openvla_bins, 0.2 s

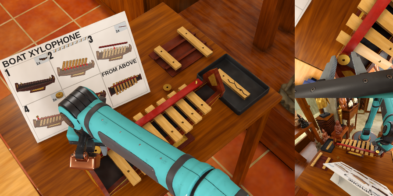R -146 149 1125, 6 56 83, 99 5 -10, 38. Camera 1140, -5 -56 -82

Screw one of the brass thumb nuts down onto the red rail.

128 128 128 125 99 87 89
